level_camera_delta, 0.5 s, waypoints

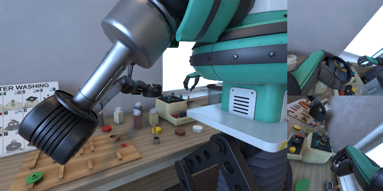R 305 193 942, -26 96 2, -96 -26 6, 10, tips 15 35 124, 21 59 125, 4 60 125, -12 60 122, -27 62 109. L 30 142 729, 84 36 42, 44 0 -90, 96, tips 15 9 124, 21 -103 125, 4 -102 126, -13 -99 122, -28 -104 102. Base. Camera 343, -1 24 97, 100 3 0

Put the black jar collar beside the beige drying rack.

R500500500500500500501t500500500i500500500m500500500r500500500l500500500 L353530379500458499486t502455501i500522504m500518500r501510501 B500500500
